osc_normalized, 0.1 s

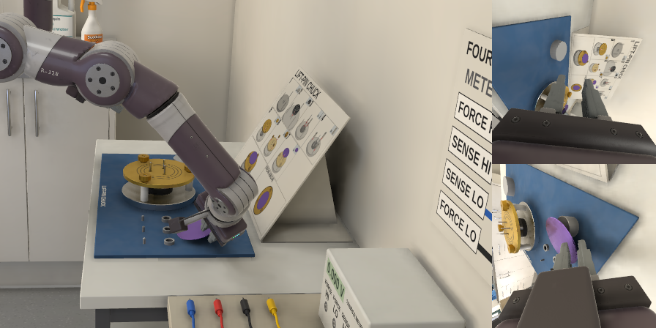R 570 -128 38, -3 73 -68, 51 -57 -64, 16. L 399 318 161, 86 -23 -45, 44 -11 89, 30. Base. Camera 384 -1352 642, 18 92 -35, 98 -16 8

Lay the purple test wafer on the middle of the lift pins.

[0.002, -0.001, -0.001, 0.000, 0.001, -0.007, 0.72, 0.000, 0.000, 0.000, 0.000, 0.000, 0.000, 0.36, 0.000, 0.000, 0.000]
